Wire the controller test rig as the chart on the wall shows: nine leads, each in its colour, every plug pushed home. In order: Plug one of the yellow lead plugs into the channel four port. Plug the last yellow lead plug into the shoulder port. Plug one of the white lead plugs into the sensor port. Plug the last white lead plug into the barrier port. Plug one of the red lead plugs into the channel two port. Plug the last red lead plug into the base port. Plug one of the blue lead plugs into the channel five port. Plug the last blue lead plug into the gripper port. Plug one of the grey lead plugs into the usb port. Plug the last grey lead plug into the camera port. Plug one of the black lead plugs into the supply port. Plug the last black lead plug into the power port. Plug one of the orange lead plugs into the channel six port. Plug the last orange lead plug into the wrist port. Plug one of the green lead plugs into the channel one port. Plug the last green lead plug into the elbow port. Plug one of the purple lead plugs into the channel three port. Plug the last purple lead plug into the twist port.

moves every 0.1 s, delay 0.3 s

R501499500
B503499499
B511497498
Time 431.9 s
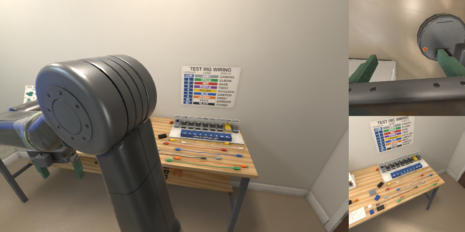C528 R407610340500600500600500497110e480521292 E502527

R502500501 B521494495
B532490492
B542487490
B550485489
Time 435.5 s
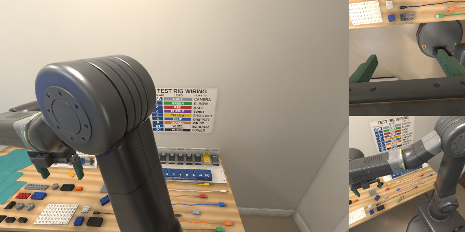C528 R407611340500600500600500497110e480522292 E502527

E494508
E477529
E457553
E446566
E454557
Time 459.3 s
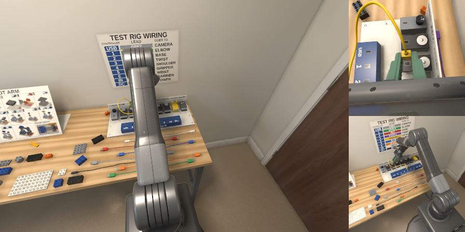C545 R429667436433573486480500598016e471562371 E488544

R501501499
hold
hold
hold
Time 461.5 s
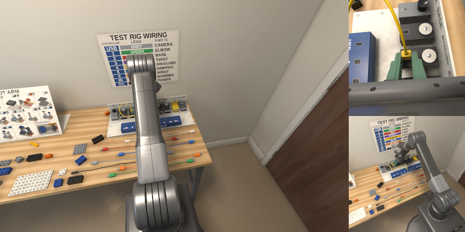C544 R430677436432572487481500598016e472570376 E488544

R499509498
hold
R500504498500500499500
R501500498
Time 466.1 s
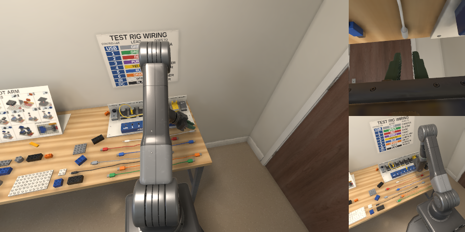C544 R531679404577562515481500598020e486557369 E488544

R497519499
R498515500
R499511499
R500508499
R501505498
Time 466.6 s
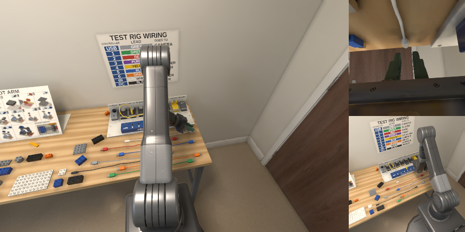C544 R530686404577562515481500598020e485563373 E488544

hold
R500499499
R500499499500500500480
R500499499
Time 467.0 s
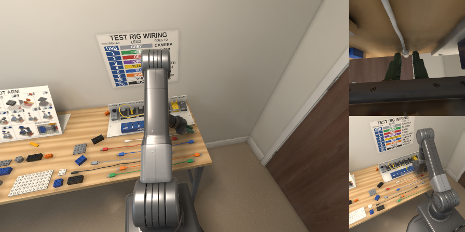C544 R530689404577562515481500598020e485565375 E488544

hold
hold
hold
hold
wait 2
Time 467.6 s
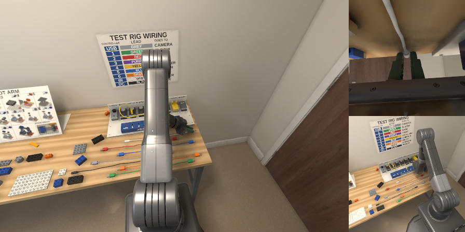C544 R530689404577562515481500598011e485565375 E488544

R500488499
R499475499500500501500
R493464501499500508500
R487459504497500516500
R483465505495500523500
R480476506494500528500
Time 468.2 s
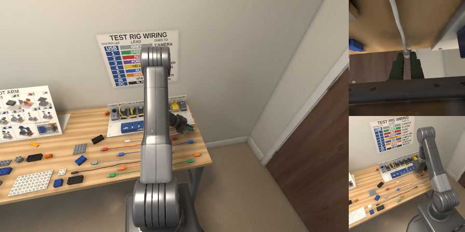C544 R530684404577562515481500598011e485560372 E488544

R478485508494500529500
R478490508494500529500
R477493506493500530500
R474493506493500532500
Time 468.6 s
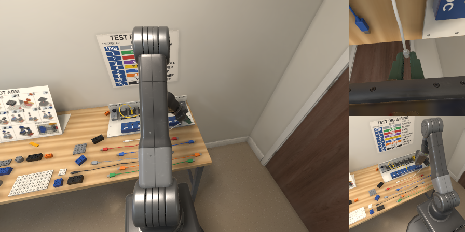C544 R523670407553584510481500598011e486542357 E488544

R472493506493500534500
R472493507493500534500
R473494508493500535500
R474496509493500535500
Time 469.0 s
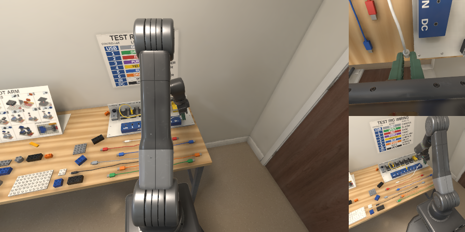C544 R512666411506600501481500598011e492538353 E488544

R475503512493500532500
R476513515494500528500
R481520515495500521500
R490519511
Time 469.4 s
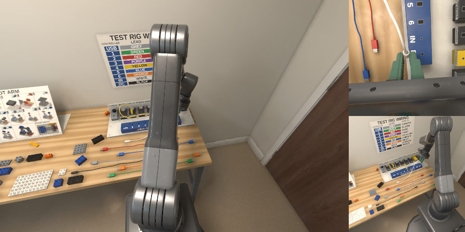C544 R502664415464593493481500598011e499543357 E488544

R496513506
hold
R500502498500500500500
hold
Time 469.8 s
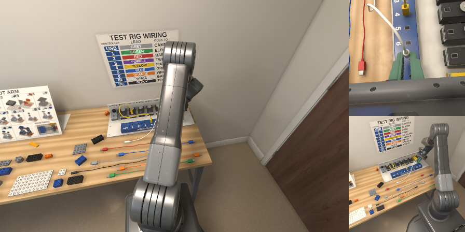C545 R494671422438578488480500598011e505558369 E488544

R500500499
hold
hold
R501501498
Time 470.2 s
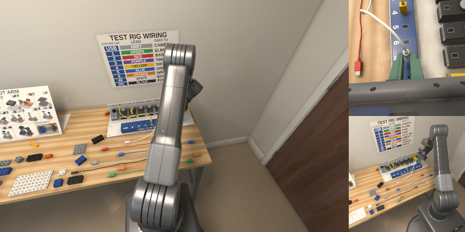C544 R494672422438577488481500598011e505559369 E488544

R504504498
R504505498
R501504499
R499503499
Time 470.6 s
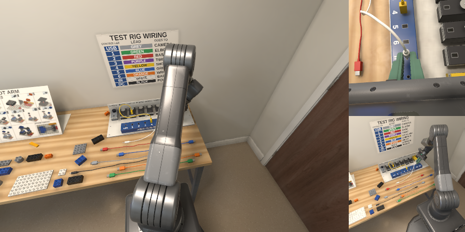C544 R494673422438577487480500598011e506559370 E488544

R499504500
R500506500
R499507500
R499507499
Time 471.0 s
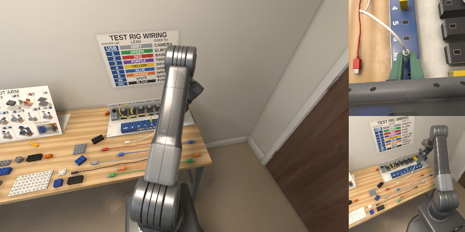C544 R495675422438577487480500598011e506560370 E488544

R499507499
hold
hold
R499501499
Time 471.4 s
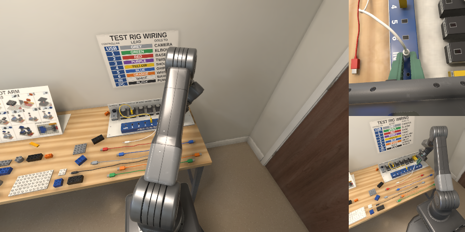C544 R495676423437577487480500598012e507562372 E488544

R499499499
R499494499
R499491499
R499492499
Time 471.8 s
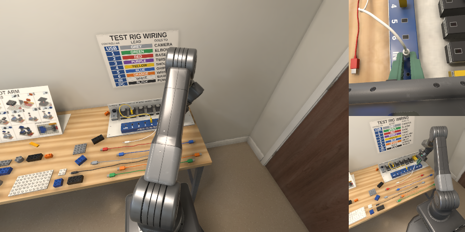C544 R495676423437577487480500598011e507562372 E488544

hold
R499499499
hold
hold
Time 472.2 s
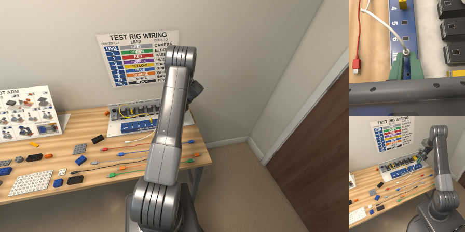C544 R495674423438578488481500598011e506560370 E488544

hold
R499499498
hold
R498499499
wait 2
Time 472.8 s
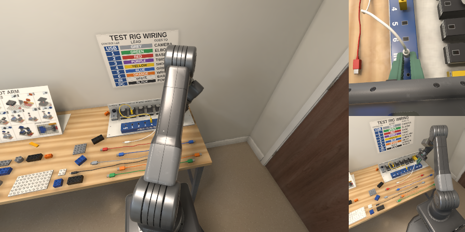C544 R495674422438577487480500598011e506560370 E488544

R500499499
R500501498
R499504498
R498505498
R499505498
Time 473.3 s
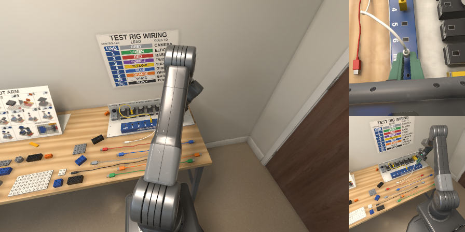C544 R495674422438577487480500598011e506560370 E488544

R500505499
R500505499
R500504499
hold
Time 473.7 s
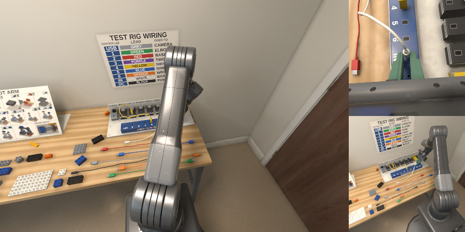C544 R495676422438577487480500598011e506561371 E488544

hold
hold
R500502498
R500504498500500499514
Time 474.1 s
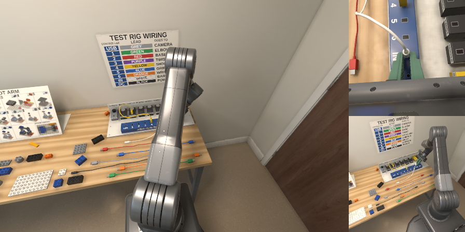C544 R495678422438577488480500598011e506562371 E488544

R500503498500500499509
hold
hold
R499499499500500500500
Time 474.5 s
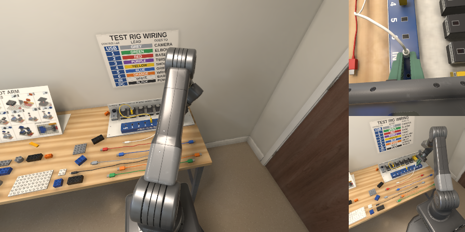C544 R495678422438577488481500598011e507563372 E488544

hold
hold
R499497499
R499495500500500500480
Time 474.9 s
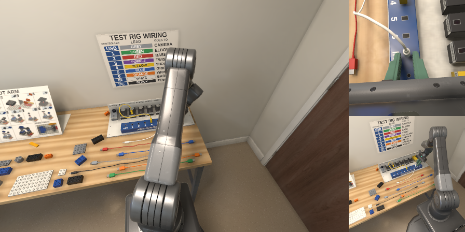C544 R495679422438577488481500598020e506563372 E488544

R499495500
hold
hold
R499498499
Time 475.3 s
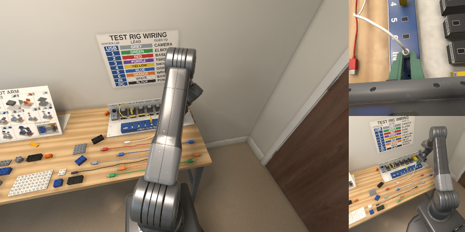C545 R495678422438578487481500598011e506562371 E488544

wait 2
R498505499
R498511499
R498514498501500499500
R498514498501500497500
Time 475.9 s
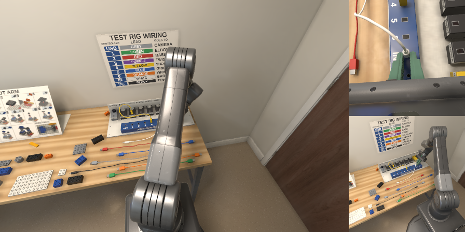C544 R495678422438578488481500598011e506563372 E488544

hold
hold
R499506498500500499500
R500502498499500500500
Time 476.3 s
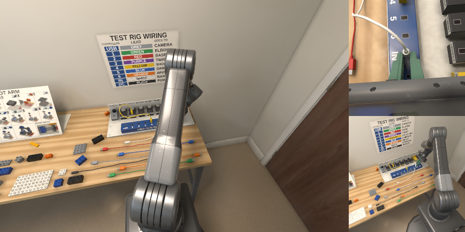C544 R494680423438578488480499598011e506564373 E488544

R500501498
hold
hold
R500501498500500500514
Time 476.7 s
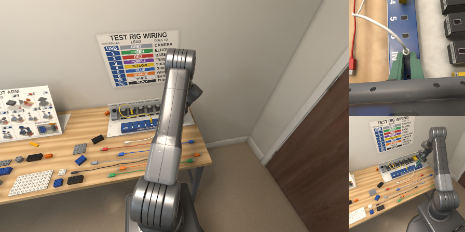C544 R495680422438578488480500598011e506564372 E488544

R500501498500500500509
hold
hold
hold
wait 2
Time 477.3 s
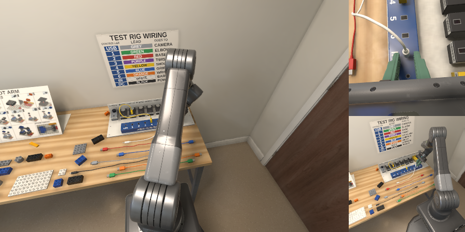C544 R495680422438577488480500598021e506564372 E488544

hold
R500487499
R500471499
R501455498
R499448497499501499500
R493449494494508499500
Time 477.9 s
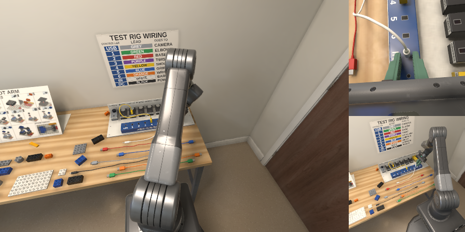C545 R495678422438577487480500598020e506562371 E488544

R485456491488515499500
R479473487483522499500
R475489486480526499500
R474500485478527499500
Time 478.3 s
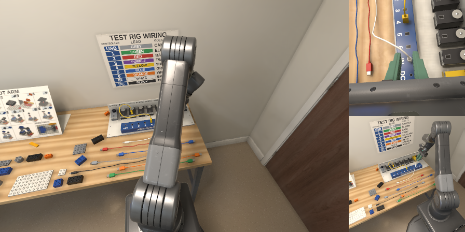C544 R493656421438578488489506599020e503547360 E488544

R475503486477527499500
R474503485477527499500
R474502484477527499500
R474502483477527499500
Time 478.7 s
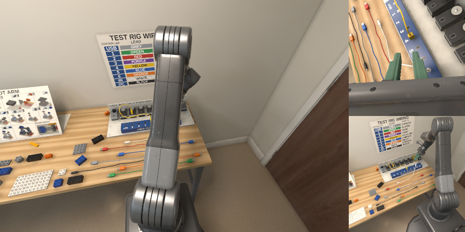C544 R483651415435575489526535590020e499542357 E488544

R474502483477526499500
R474503484476526499500
R474503484476526499500
R474503484476526499500
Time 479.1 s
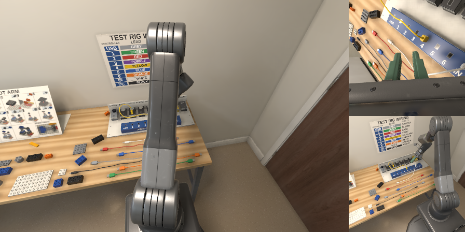C544 R473652410432573490554558561020e495540355 E488544

R474502483475525500500
R474503483475525500500
R473504483475525499500
R473503483475525500500
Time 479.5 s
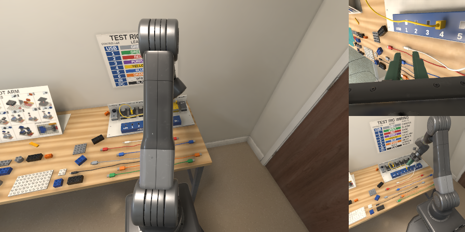C544 R461654402430571491570571506020e490537352 E488544

R474501484475524500500
R476501484474524500500
R476502484474524500500
R476503485474524500500
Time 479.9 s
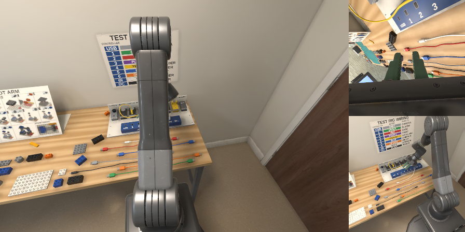C544 R449656395427568492563563455020e485536350 E488544

R475505485474523500500
R475511486474523500500
R476520486474522501500
R481533488478519501500
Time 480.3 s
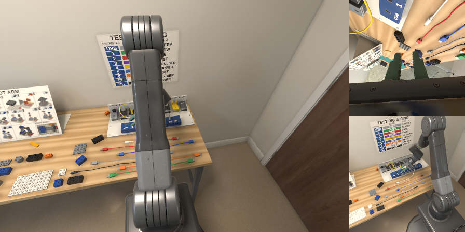C544 R439657389424565493540537416020e480536349 E488544

R488543490484514500500
R494539493492507500500
R498528496
R501514498500500500500
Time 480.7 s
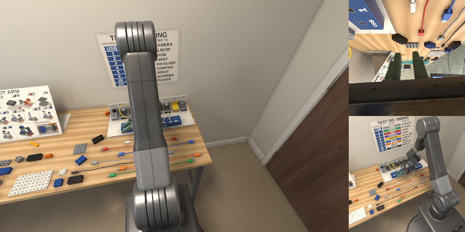C544 R430669384422562494512504401020e475545358 E488544

R501505499
hold
hold
hold
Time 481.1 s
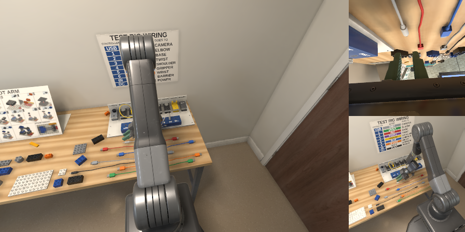C544 R429679383422562494508500400020e474551364 E488544

hold
hold
R501499500
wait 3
R502509499500494500500
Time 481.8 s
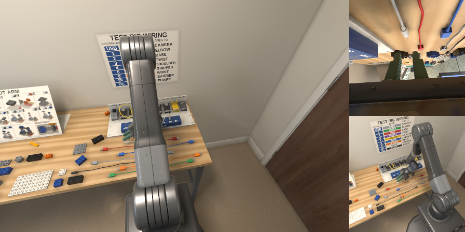C544 R429679383422562494508500400020e474551364 E488544

R504518500500489500500
R503520501500491500500
R502516500500495500500
R501512499
R500509499
